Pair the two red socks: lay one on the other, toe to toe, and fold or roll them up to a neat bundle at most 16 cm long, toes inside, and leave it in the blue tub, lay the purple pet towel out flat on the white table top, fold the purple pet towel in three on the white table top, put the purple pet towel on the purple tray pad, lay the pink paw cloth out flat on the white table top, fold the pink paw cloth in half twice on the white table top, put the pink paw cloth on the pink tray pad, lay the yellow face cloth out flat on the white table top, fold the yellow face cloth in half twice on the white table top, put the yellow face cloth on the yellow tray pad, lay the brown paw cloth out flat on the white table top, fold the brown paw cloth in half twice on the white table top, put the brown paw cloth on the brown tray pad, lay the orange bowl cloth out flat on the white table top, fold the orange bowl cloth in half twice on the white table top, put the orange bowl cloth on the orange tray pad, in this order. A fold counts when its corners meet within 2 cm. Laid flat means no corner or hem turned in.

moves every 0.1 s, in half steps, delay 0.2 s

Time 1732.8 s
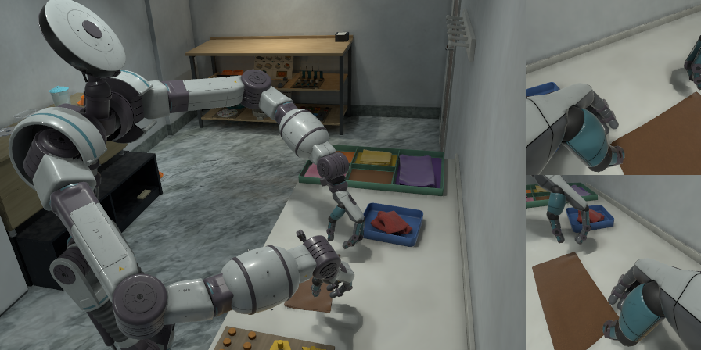C527 R529736525467590527588520542032t521532653i530584655m506584654e422678451 L549736587462591483412470536035t521469653i530414655m506414654e483630689

R480500516498472486500 L479502496510486488500t500504500i500497500m500497500
R481500518498470486500t501498500i500502500 L481500495508488488500t500502500i500499500m500499500
R480500516498470486500m500501500 L479502496508488488500t500504500i500497500m500496500
R481500520498470486500i500502500m500501500 L479502496508486488500t500501500i500499500m500499500
R477502520497470484500t500499500i500501500m500501500 L477502494510486488500t500504500i500496500m500496500
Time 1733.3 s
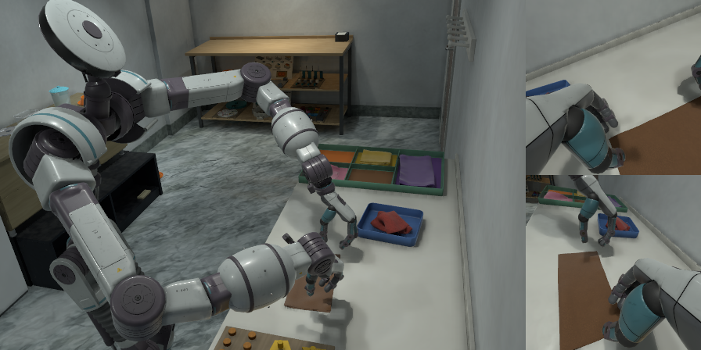C527 R524736529474595515574510566036t521530653i530586655m506586654e421678450 L544736587475596486405478522042t521473653i530411655m506411654e483624690

R475504522497470484500t500498500i500501500m500502500 L473504495510488488500t500501500i500499500m500499500
R473508521498470486500m500501500 L470508493508488488500t500504500i500496500m500496500
R473508523498470486500i500501500m500502500 L473510495508486488500t500501500i500499500m500499500e506510487
R473510523498470486500i500501500m500501500 L475512494508486488500t500504500i500496500m500496500
R477512520498472486500t500499500i500502500m500501500 L477512494510486488500t500501500i500499500m500499500
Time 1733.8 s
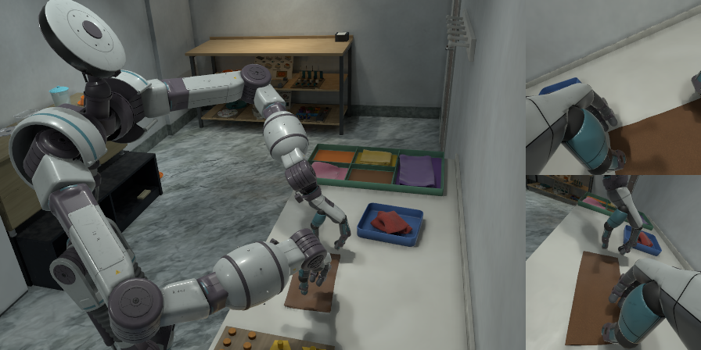C527 R518738534485599507554503584040t521528653i530588655m506588654e419680450 L537738585487599491401488508049t521477653i530407655m506407654e483626689

R481516518498472486500m500501500 L479516496510486488500t501504500i500496500m500497500
R484518515498470486500t500498500 L483518493508488488500t501501500i500499500m500499500
R489520508498474488500 L487522496508490490500t500504500i500497500m500497500
R492524503498480490500 L494526499507492493500
R496528501 L498530498503496495500t500502500e505516481
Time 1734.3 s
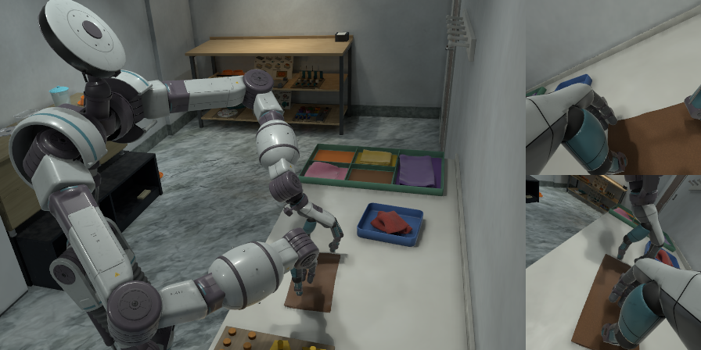C527 R514741539497600502530499595043t521526653i530590655m506590654e418682450 L533741584499600498400498495056t522480653i530404655m506404655e485631683

R498532500 L500532500502498498500
R500524500 L500524500
R500520502 L498520500
R502512502 L500512500
R500508500 L502508500
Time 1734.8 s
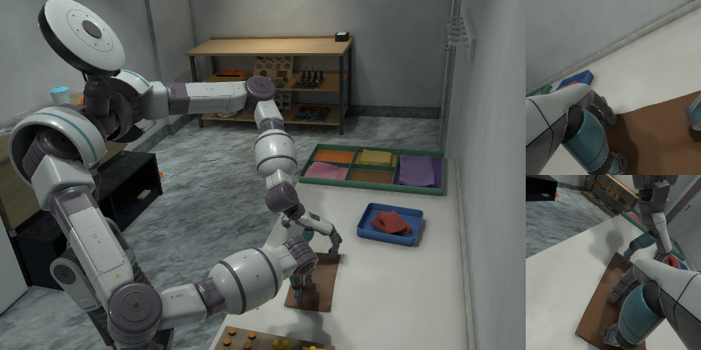C527 R513748539500600501524499597044t521526653i530590655m506590654e417684452 L532749584501600500400501492060t521482653i530402655m506402655e486636680

R500506500 L500506500
R500506500 L498506500
Re502496498
L500506500
Lt500501500
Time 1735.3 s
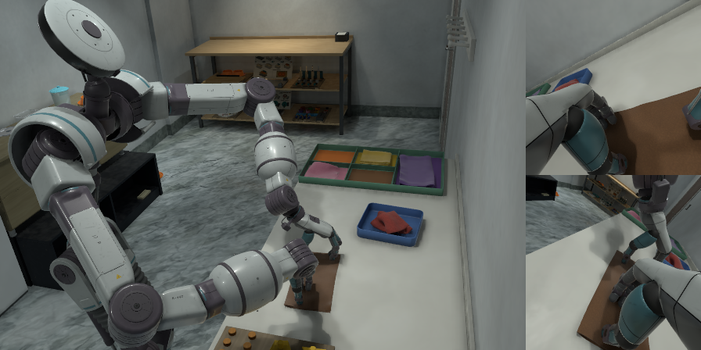C527 R513750539500600501524499597044t521526653i530590655m506590654e417684452 L532750584502600500400502492060t521482653i530402655m506402654e486636680

Ri500501500
Rm500501500
Li499499500
R500504500
R496504503502504500500 L504506499500506500500t501501500
R493504505502510500500t501500501 L508506499500512500500
R487504506500514500500 L511506496500514500500t501501501
R485504509500518500500 L513506496500518500500i501500500e500490502
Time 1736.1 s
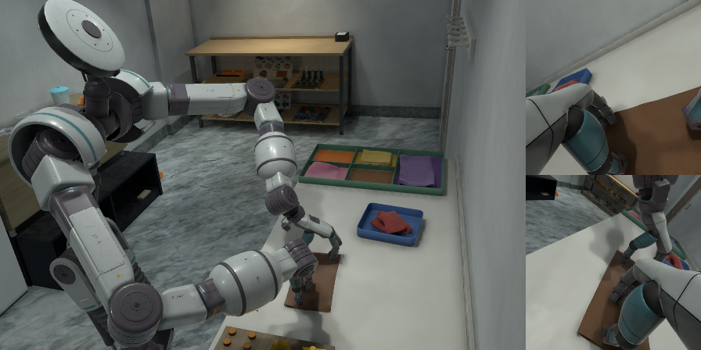C527 R513750540500600502526498597044t520526653i530590654m506590654e416684451 L533750584501600500400501495061t521483653i529402655m506402654e486636680

R484504511502520500500 L515506495500520500500m500499501
R482504511502522500500t502500500 L517506495500522500500t501497500
R478504514502524500500 L515506495498524500500t500496499i500502500m500501500
R476504516500526500500 L515506493498526498500t500492499i500504500m500502500e499490506
R475504519500528500500t503500500 L515504491500528498500t500490499i500507500m500503500
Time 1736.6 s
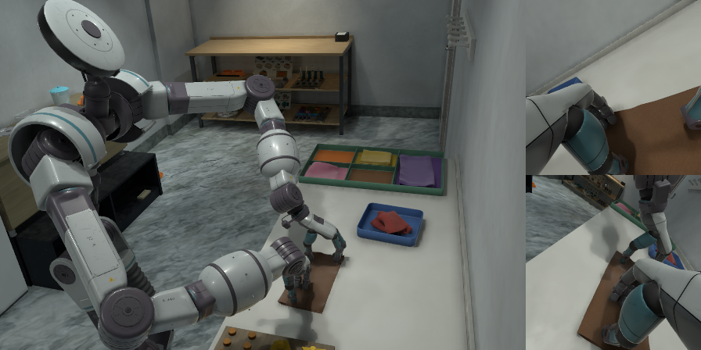C527 R509750542501600501542499591044t520526654i530590655m506591654e411686449 L536750583501600501401501512062t522484654i530402655m506403654e486633681

R475504521502530500500 L514504489500530500500t500493500i500504500
R475504522502530500500 L512504488498530500500i500503500m500502500
R474504525500532500500i500499500 L510504488498532500500i500502500m500502500
R473506529500532500500 L510506488500532500500m500502500e500496502
R473504531502532500500t501499500 L508506486500534500500t500499500e498504502
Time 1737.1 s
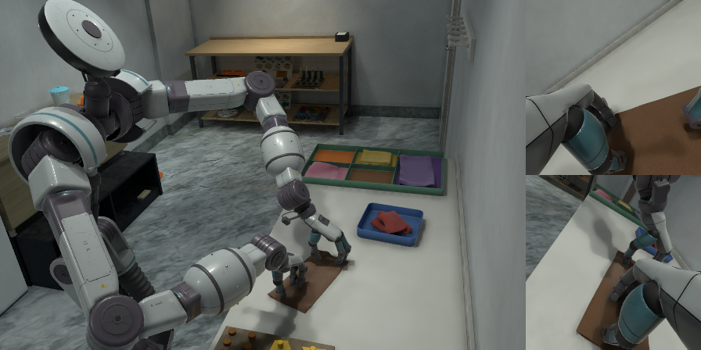C527 R502750547500600501564499577044t522526653i530591655m506591654e404690448 L539750580501600500407501537049t522477653i530408654m506407654e486630681

R473504531500534498500 L505506483498534500500m500501500
R473506531500536498500 L505506481498534500500
R473506533500534500500 L503506479498534500500e515466467
R476506535500534500500t501499500 L499508480500534500500
R479506534500534498500e487546541 L497508480500534500500
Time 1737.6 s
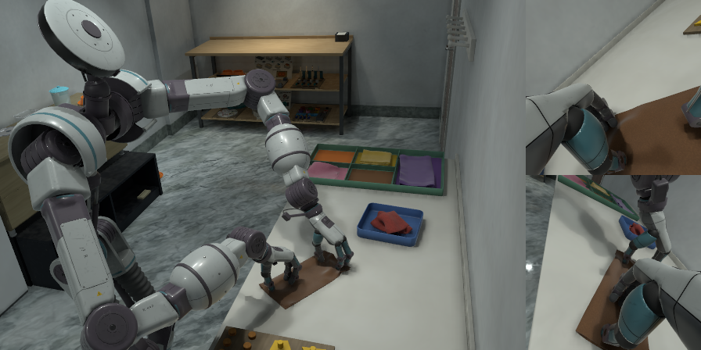C527 R495750555501600501584499554044t522526653i530590655m506591654e398700454 L540750575501600499422501563048t521478653i530410654m506410654e488625677

R480504536500534498500 L494508479498534500500t500498500
R482504536500534500500m500499500 L492506479498534500500
R482504538500534500500i500501500 L492506479500534500500
R484504535498534498500 L490508479500534500500
R483504531498532498500 L488506480498530500500t501498500
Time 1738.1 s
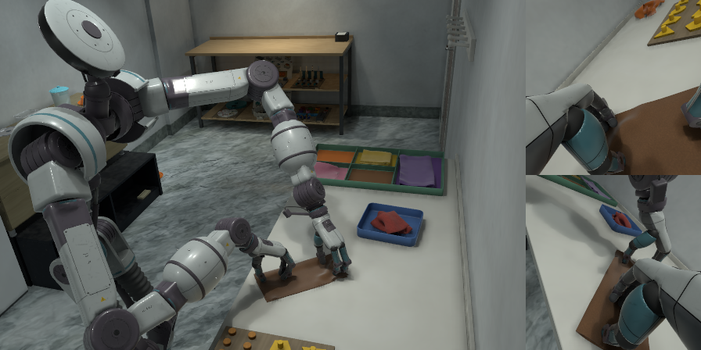C527 R490750564501600501596499527044t521526653i530590655m506590654e395712466 L539750570501600499445501583048t520478653i530410654m506410654e492614664

R488502524500522500500 L489506486498522500500
R493502515498514500500 L492506491498514500500e503498481
R496504511498510500500i500499500 L495506495500510502500e501506496
R497502509500510500500t500498501 L495506497500508502500
R497502509500508500500 L493506497500510502500
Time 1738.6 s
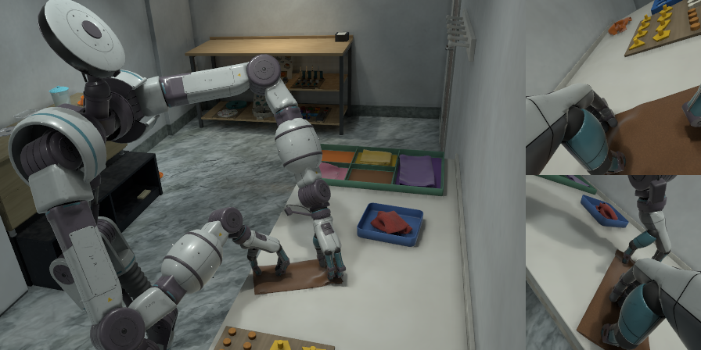C527 R487750570501600501600499506044t522526653i530591655m506590654e394719476 L536750566501600499463502593048t520478653i530410654m506410654e494609655

R496502511500508500500e502506514 L493506495500510500500
R494504513498512500500 L493506493498512500500
R493504517500518498500t500498500 L486506490498518500500e501508492
R490504524500522500500 L482506489500522500500
R488504526500522500500 L479506485500524500500
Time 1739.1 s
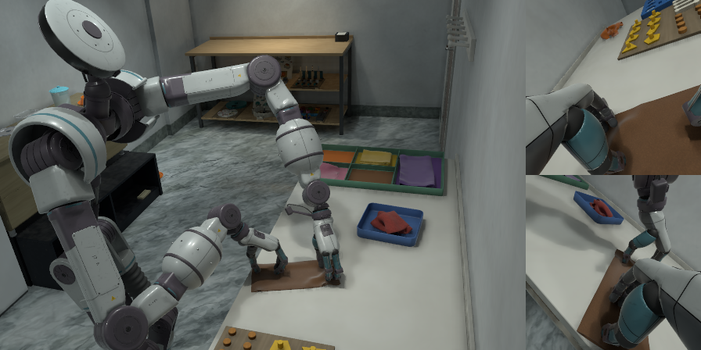C527 R486750573501600500600499496044t521526654i530590655m506590654e394721482 L535750565501600499472501596048t521478653i530410654m506410654e494609654

R490504524498522500500 L480506487500522502500
R490502522498520500500t501498500 L480506491498520502500e502512500
R489502520500518500500 L481506493498518502500
R491502518500514498500 L481506495500514500500
R492502514498510498500t501497500m500501500 L483506497500510500500
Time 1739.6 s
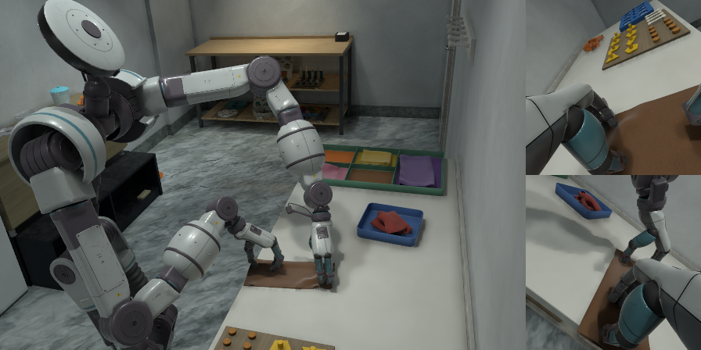C527 R484750578501600500598499479044t521526653i530590655m506590654e393726491 L530750562500600499490501599047t521477653i530410654m506410654e494609651

R489502508 L486506500
R489502506 L489506504
R490502504 L489506506
R492502503 L491506506
R494502503 L492506503
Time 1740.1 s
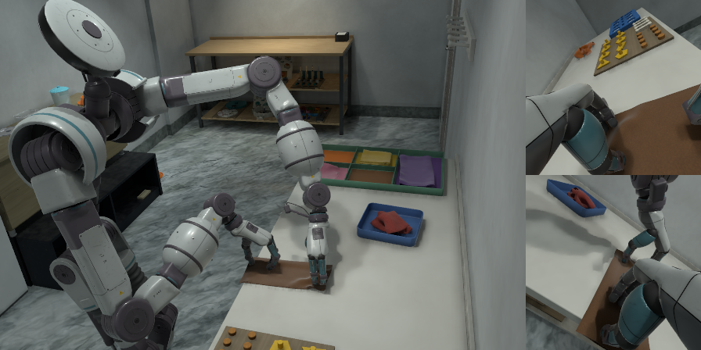C527 R481750581502600500596498472046t522524653i530590655m506591654e392728497 L526750561501600499497501600046t521476653i530410654m506410654e494609652

R494502503t500504500i500498500m500499500 L494506503
Rt500509499i500495499m500498499 L494506503
R498502500t499501500i500501500m500499500
Ri500502500
hold
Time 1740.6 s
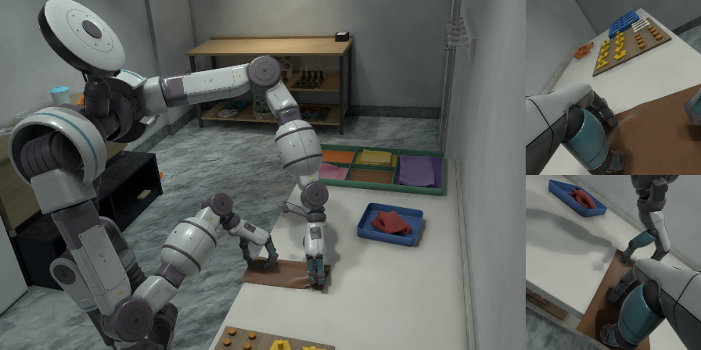C527 R480750582502600499596498472039t522529653i530587654m506590654e391729497 L525750562501600499497501600046t521476653i530410654m506410654e494609652

hold
hold
hold
Rm500500501 L498506500504500501500e501500494
L498504498511500502500e503494481
Re505498495 L497502496514500502500i500499500e502490475
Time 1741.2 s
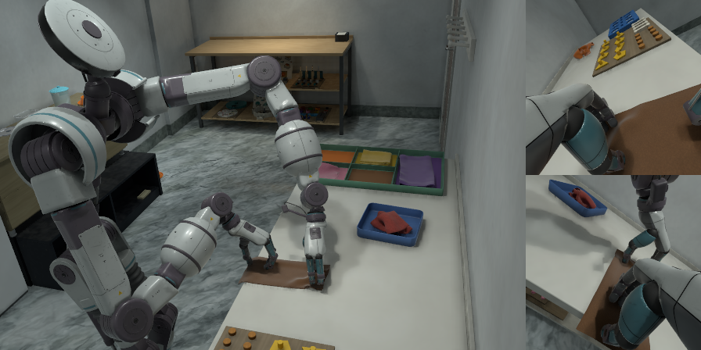C527 R479750582502600499596498472044t521526653i530590654m506590654e391729497 L525750562500600500497500600046t521476653i530410654m506410654e494609652

L499502496514500502500m500499501e502490473
R500502500 L499504496512500500500m500498501e502490473
L499504494508500501500i501498501
L499504492
L501506492i501497501m500497501
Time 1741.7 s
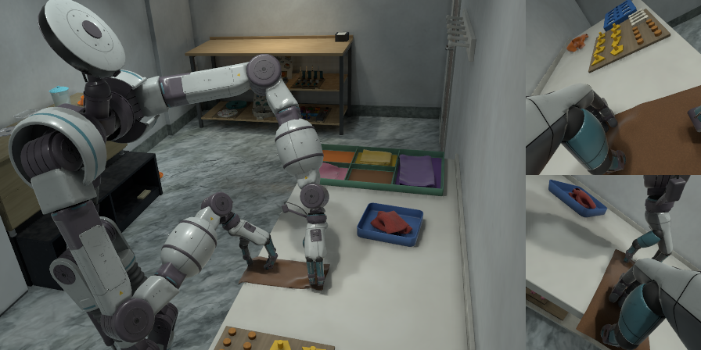C527 R479750582502600499596498472045t521525653i530590654m506590655e392728496 L524749561500600509497491600046t521476653i529410654m506410654e495606647

L501506492i500496500
L501506492502500500500
Rm500500499 Li500495500
Lm500497501
L500500500i500496501
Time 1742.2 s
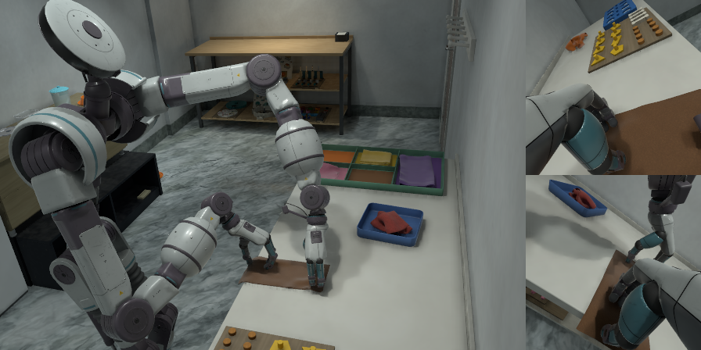C527 R479750582502600499596498472045t521525653i530590654m506590655e392728496 L525749559500600510497490599047t521476653i530409654m506409654e495606644

L500492500i500496501
L500484500500500500500
L500474502496500501500i500500501
Rm500500501 L499464506492500499500i500502500m500501499
L500460512488500500500i500503499m500502499
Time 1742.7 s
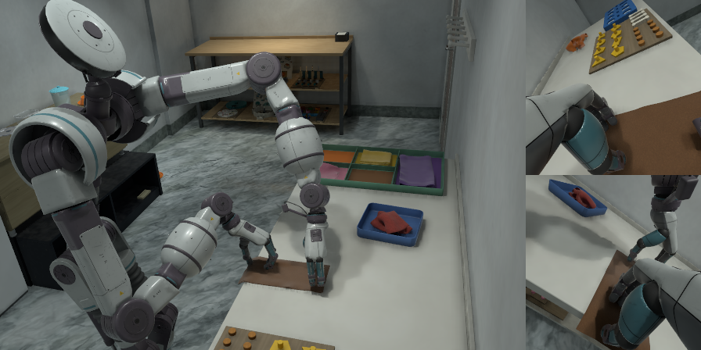C527 R479750582502600499596498472045t521525653i530590654m506590654e392728496 L525746559500600509497491600050t521476653i530405655m506406655e494603646

L500474510
L501492504
hold
hold
hold
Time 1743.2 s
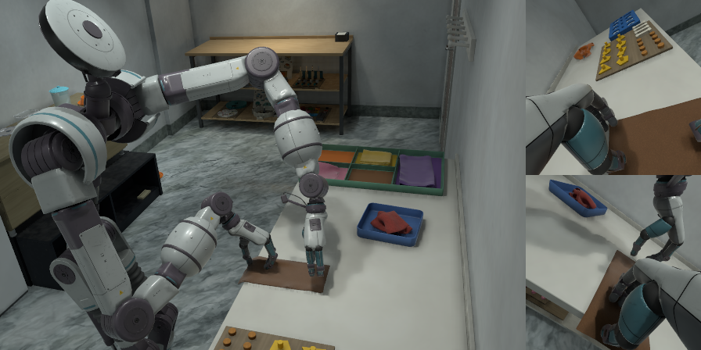C527 R479750582502600499596498472044t521525653i530590654m506590655e392728496 L525740560500600504497496600048t521476653i530408654m506408654e493602653

hold
hold
L498502502
hold
hold
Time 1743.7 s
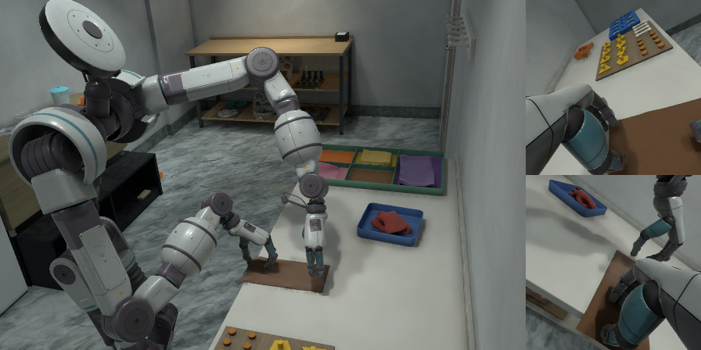C527 R479750582502600499596498472044t521525653i530590654m506590655e392728496 L524740560500600504497496600048t521476653i530408654m506408654e493602653

Rm500501500
hold
R500500500 L501494506498498500500
R500494500 L503484516496494499500
R500488500 L503472530492488499500
R500484500 L500462545487484498500
R500482502 L495460554486480498500
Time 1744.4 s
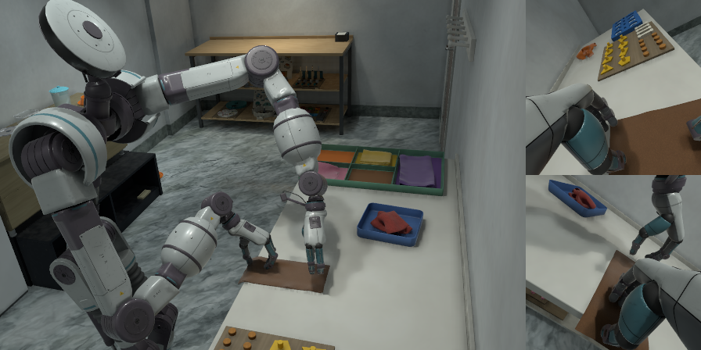C527 R479749582502600500596498472045t521525653i530590654m506591655e392728497 L525737563500600501493499600048t521476653i530408654m506408654e492600659

R500480502 L494466558484478499500
R496480499499496496500i500501500 L488476559483478497500i500499500m500499500
R490480492500492488500 L478488563481476495500
R485482482501488480500t500499500i500501500m500501500 L466492565481476493500t500501500
R478484477500486476500e464484435 L453496567481476493500
